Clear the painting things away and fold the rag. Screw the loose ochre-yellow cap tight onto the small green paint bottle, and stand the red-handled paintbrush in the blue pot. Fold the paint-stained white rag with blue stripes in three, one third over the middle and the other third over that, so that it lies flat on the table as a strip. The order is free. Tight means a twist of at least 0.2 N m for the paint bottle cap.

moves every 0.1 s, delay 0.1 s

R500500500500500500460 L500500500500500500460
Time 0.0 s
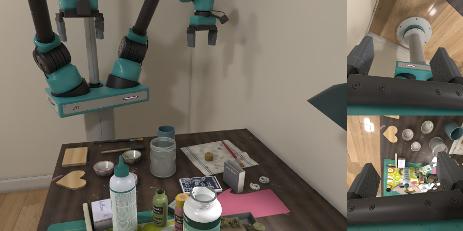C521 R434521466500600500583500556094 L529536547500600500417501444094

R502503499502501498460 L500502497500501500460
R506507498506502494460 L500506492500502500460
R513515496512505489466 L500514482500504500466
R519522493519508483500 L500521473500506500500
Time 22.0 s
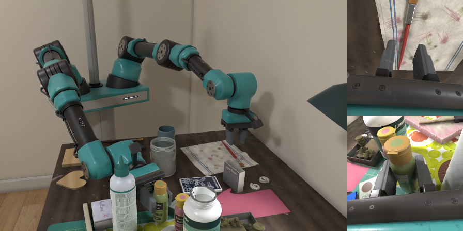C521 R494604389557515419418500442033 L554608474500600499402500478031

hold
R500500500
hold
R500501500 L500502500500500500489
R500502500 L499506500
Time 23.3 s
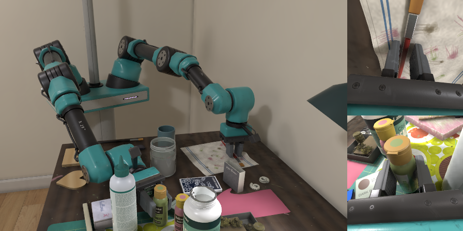C521 R494606389557515419418500442033 L553619474500600499402500478020

hold
hold
R500501500500500500513 L500501500
L500503500
L500505500
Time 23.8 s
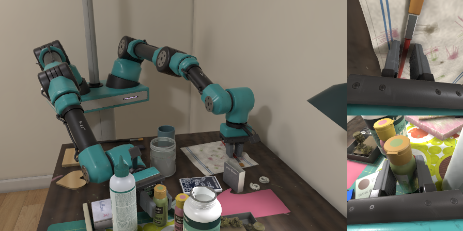C521 R494607389557515419418500442043 L553620474500600499402500478020

L500505500
R500500500 L500500500
hold
hold
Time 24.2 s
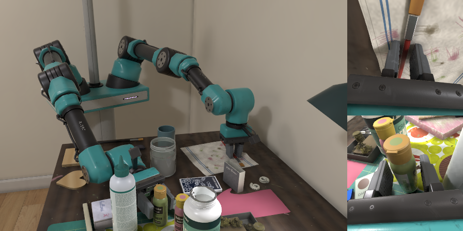C521 R494607389557515419418500442046 L553620474500600499402500478020

hold
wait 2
L500500500500500500490
L500500500500499500490
L500500500500499500492
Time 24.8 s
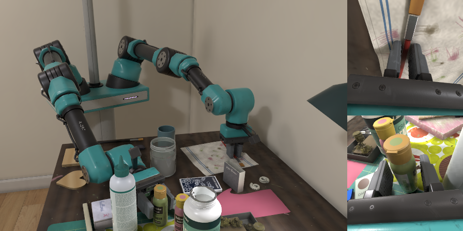C521 R494607389557515419418500442046 L553620474500600499402500478012

L500500500500500500495
hold
hold
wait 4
R499496501500499500500 L500495500
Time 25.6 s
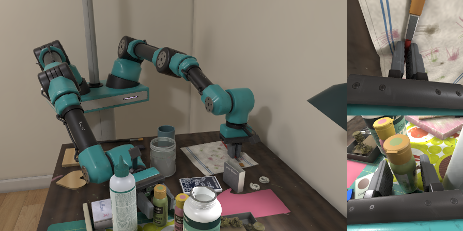C521 R494607389557515419418500442046 L553620474500600499402500478008

R498490504 L500489500
R495480508500498500500 L498479500499502501500
R492473514500496500500 L494472500498504503500
R486466521500495500500 L485466499496509508500
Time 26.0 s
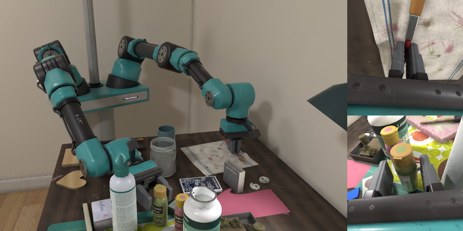C521 R492599393560515421420500439046 L552612474498600497402498481008

R482465527500495500500 L476464499493516514500
R480463530500494500500 L469460499490521518500
R480464533500492500500 L463459500487524521500
R483469533499488500500 L459459499483524522500
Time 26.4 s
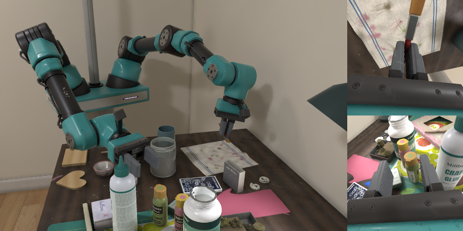C521 R485585404566514426425500434046 L542597474476596489403477506008

R488475533498484499500 L458459499479524522500
R493481532498480499500 L457460498475522521500
R495485531499476500479 L456463499473520520500
R495488532500474502500 L457466499471517518500
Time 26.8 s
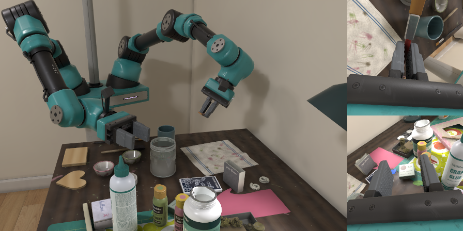C521 R480575418582512444444499417046 L523580473442578474423459548008

R493489532500474504500 L459471498470513516500
R492490534501474507500 L461475498469509514500
R489491534503473510500 L461478498468506513500
R488492533503475513500 L463481499469503511500
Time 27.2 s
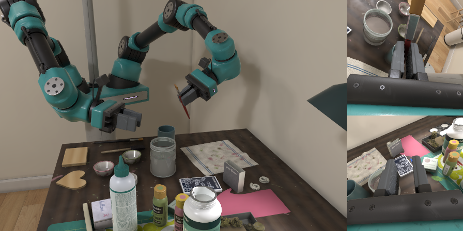C521 R476570435597520484484497401025 L503567472421543456443476579008

R487493531503477515500 L466484499470500509500
R486493529502479517500 L475488499477498507500
R484494527501481519500 L484494499485498504500
R483494526500484521500 L492497500492499502500
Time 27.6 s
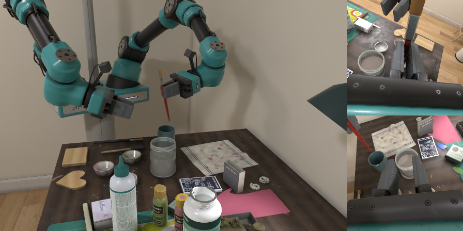C521 R470567446591540512513500401025 L492562471418519445444497583008

R482494524499486523500
R481494522497488525500
R480493520495491525500
R480491518493494526500
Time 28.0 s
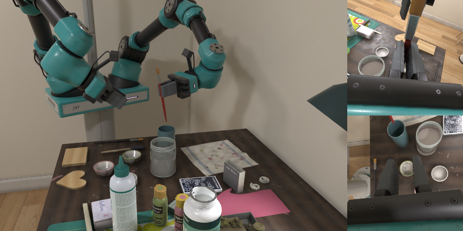C521 R462564456569568526531505405025 L490561472418515444444500583008

R480491516491495526500
R481490514489497525500
R482490511487500523500
R487491508489501517500
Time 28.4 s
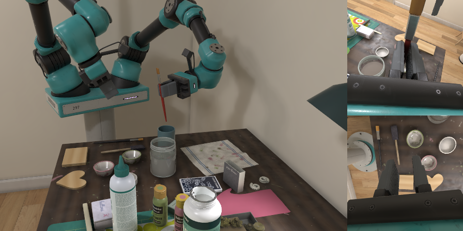C521 R453560463538591518534505406025 L491561472418515444444500583008

R492494505492500511500
R496497502496500506500
R499498501498500502500
hold
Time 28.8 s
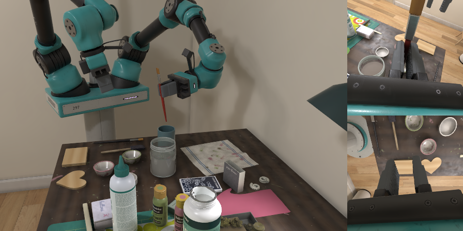C521 R449558465525597509533500406025 L490562471418515444444500583008

hold
L500508500
L500518500501500498500
L501528500502500497500
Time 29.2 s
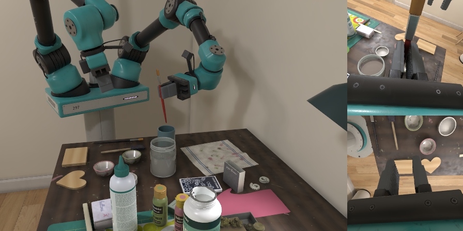C521 R450558465525597508533500406025 L491564472418516444444500583008

L500533500502500497500
L500538500503500497500
L500536500503500496500
L501531501502500496500
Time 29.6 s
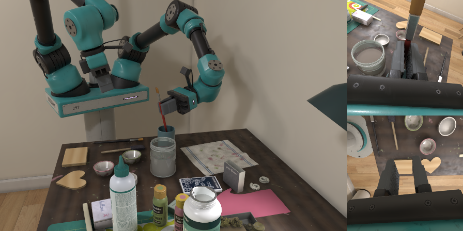C521 R450558465525597508533500406025 L491581472420523445444500583008

L501523501502500497500
L501517500
L501512500501500498512
L501507500
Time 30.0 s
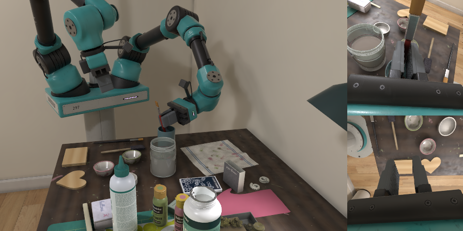C521 R450558465525597508533500406025 L491588472420526446444500583008

hold
hold
hold
hold
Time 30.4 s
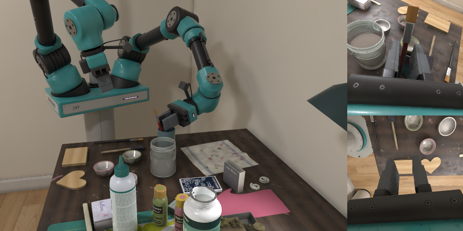C521 R450558465525597508533500406025 L491589472420527446444500583020

hold
hold
L503498502
R501501500 L507496505
R507502504500500501500 L511494508
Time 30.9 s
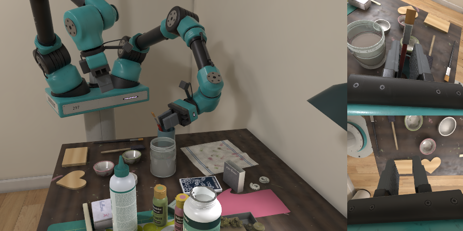C521 R450558465525597508533500406025 L493588473421527446444500583020

R514504509 L515493510
R525507515499500502500 L520493512502500498500
R533511520499500503500 L524494513504501496505
R540513525499500503500 L528498515507502492500
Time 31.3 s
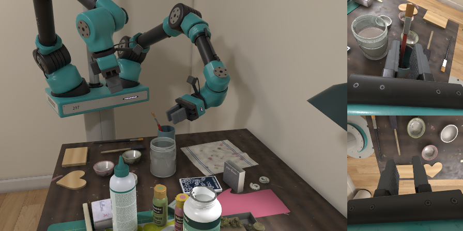C521 R460561471522597508533500406025 L501585478421531447444500583022

R544513526499500503500 L530502515510502489500
R546514528499500503500 L532503515511502487500
R546514528499500503500 L532505515512502486500
R543513526499500503500 L532505515512500486500
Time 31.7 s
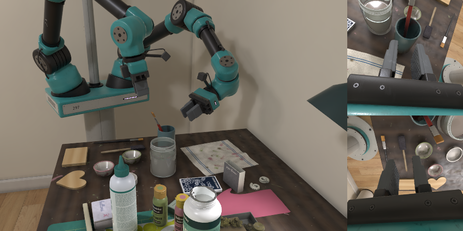C521 R477566482517598506533500406025 L513587484426550455446497584025

R542514524499500503500 L534505516511499485500
R542517519499500502500 L535505516510499484500
R543523514499500501500 L535504516510499484500
R543530506 L534504515509498484500
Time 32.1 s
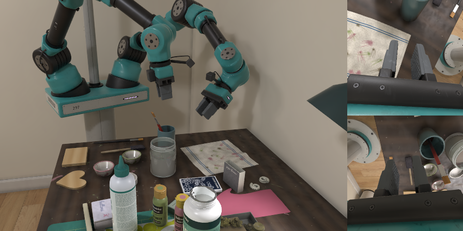C521 R498575492513599505533500406025 L530589492442574465444496583025

R542534500 L532504514508498485500
R538536496 L530507514508498486500
R534537496 L529511513507497486500
R523538497 L521520509504498489500
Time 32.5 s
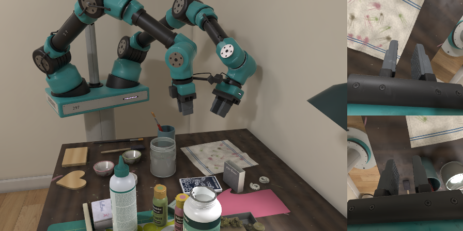C521 R515590491513599505533500406025 L544592498461588473441499580025

R513540498 L512528505502499494500
R505537498 L505533502502499497500
R501533499 L501532501
R500525499 L500525500
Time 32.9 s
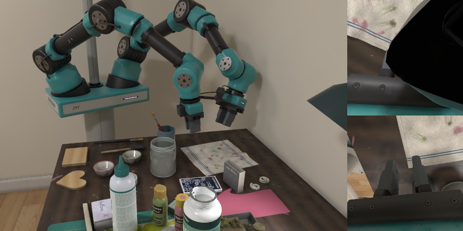C521 R519604490513599505533500406025 L547603499466591475440500580025

R500517500 L500517500
R500507500 L500508500
hold
hold
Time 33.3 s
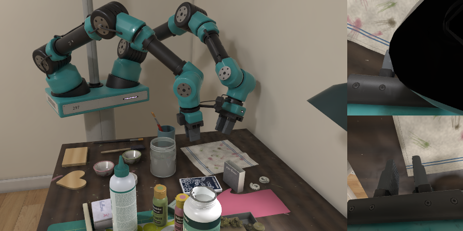C521 R519610490513599505533500406025 L547609499466591474440500580025

hold
R500505499 L500504500
R499510498 L500510501
R499515497 L501516502
R500516496 L501518502
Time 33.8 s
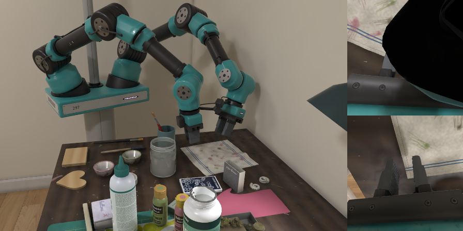C521 R519613490513599505533500406025 L547612500466591475440500580025

R500514497 L501515501
R500508499 L500508500
R500504500
R500501500
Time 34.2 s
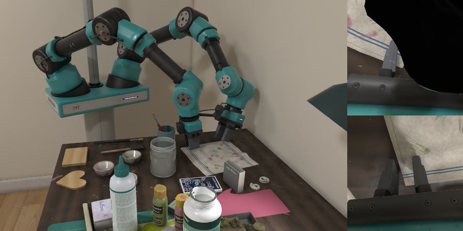C521 R519618489513599505533500406025 L547617500466591474440500580025

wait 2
R500501500 L500501500
R500502500 L500502500
L499503499
L499503499
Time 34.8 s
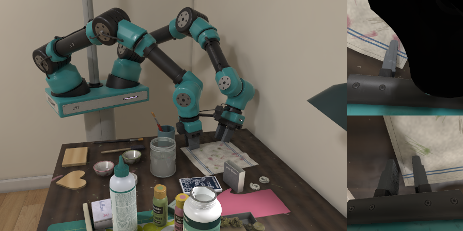C521 R519618489513599504533500406025 L547618500466591474440500580025

R500503500
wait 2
R501503499500500500475 L500502498500500500475
R502502496 L502502496
R502502494 L504502495
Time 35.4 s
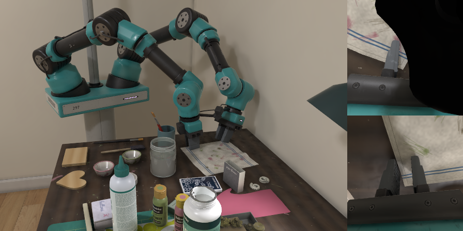C521 R519618488513599504533499406013 L547618499467591474440501580012

R502503494 L504502495
R502503496 L503503496
L501503497
L500503499
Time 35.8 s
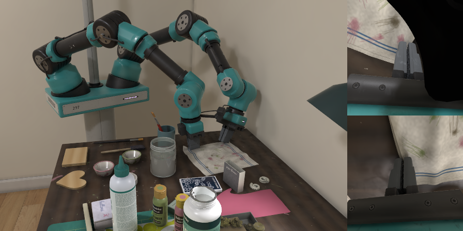C521 R520618486514599504533499406002 L548618497467591474440500580002

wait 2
R499500501 L499500502
R498497504 L498496504
R496492510501500501500 L497491510500500501500
R494487517 L496487517
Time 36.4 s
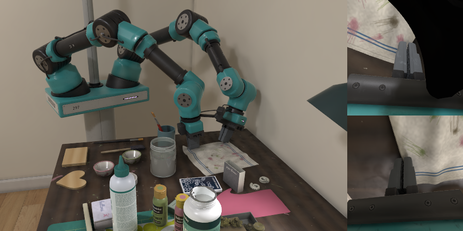C521 R519617488513599504533500406002 L548617498466591474440500580002

R492487524 L494488525
R490491530 L491491532
R490494533 L490494534
R490496532 L490496532
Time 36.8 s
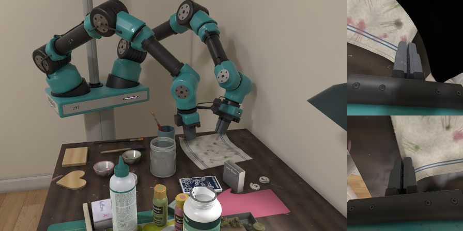C521 R516613497513599505533500406002 L545613508466590474439500580002

R492498523 L493497523
R495499514 L496498514
R498499507 L498500507
hold
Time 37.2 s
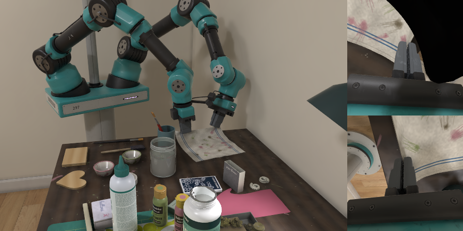C521 R513612508513599505533501406002 L542611519466590474440500580002

R500500500
hold
hold
R501495497501500501500 L501494498502500500500
R502489493503500501500 L503488494504501501500
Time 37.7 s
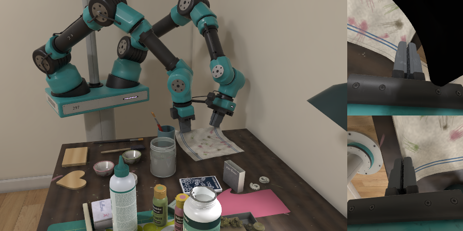C521 R513612508513599505533501406002 L542611519466590475440499580002

R504484489505500501500 L504484490506500503500
R506483485507500502500 L505484486509500504500
R507487481509500503500 L507487482511501504500
R508492479510500503500 L508494479513500505500
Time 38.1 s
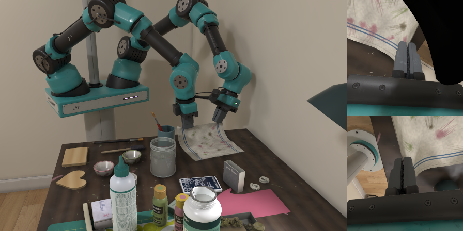C521 R515605502510599514533510406002 L544604514462591485440488579002

R509500479510500503500 L508501479512500505500
R508506479509500503500 L507507481511500504500
R507515482507500502500 L507515483508500503500
R506520485504500501500 L506521485504500502500
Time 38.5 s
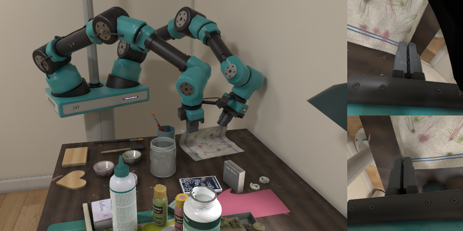C521 R519606493506596528532525409002 L548606505456590501442470575002

R505523489 L504523489502500501500
R503520493500500500521 L502521494500500500521
R502514495 L502514496
R502506495498500499500 L502506496498500499500
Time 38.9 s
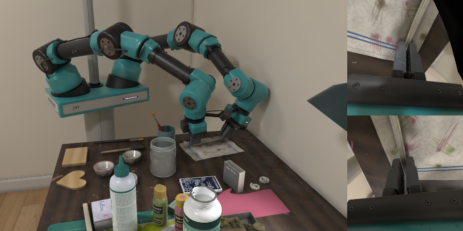C521 R521615489505595530532527409017 L549615501455589502442468575012

R502503494496500499500 L502502494496500498500
R503501492495500498500 L503501492494500498500
R505501488493500498500 L505501488491500497500
R507501484491500497500 L506501484489500495500
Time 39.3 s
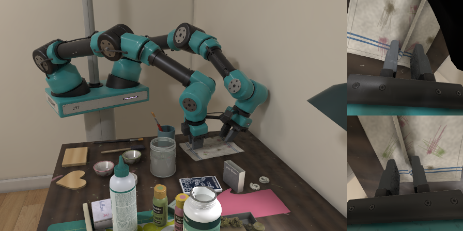C521 R522616486508597524532521408023 L550615498457590496441475577023

R508499480491498496500 L507498480489500495500
R508495476492495494500 L507494476489501495500
R508491474495493492500 L507492473492501495500
R507488475497492492500 L505490473495502495500
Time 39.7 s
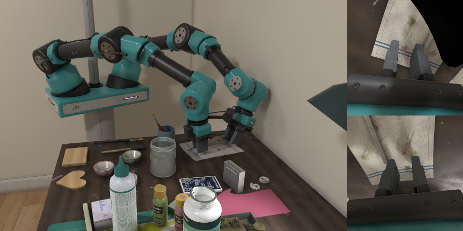C521 R525614477514598513538507408023 L553614489464591482441492580023

R505490478498492493500 L504490477496502496500
R504492484499494495500 L504492483497501497500
R503496491500497497500 L503496491
R501499498500499499500
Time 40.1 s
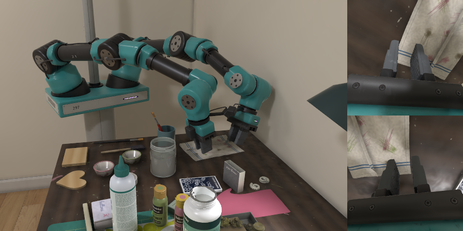C521 R527610468522597513548501412023 L555610480468592478442499582023

L500500499
R500499500
hold
R500501500 L500501500
R500505501 L500505500
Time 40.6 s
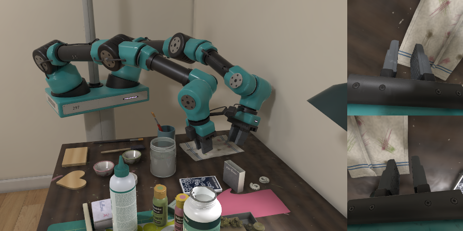C521 R527610468522597513548501412023 L555610480468592478442499582023

R500509502 L500509500
R501514503 L499514500
R501516503 L499515500
R500513502 L500513500
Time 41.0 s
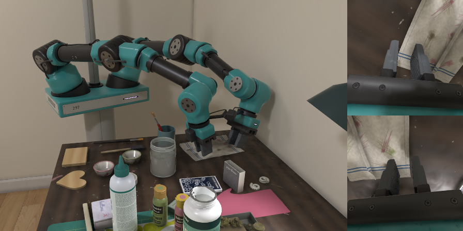C521 R527615469522597513548501412023 L555615480468592478442499582023

R500508500 L500508500
L500504500
hold
hold
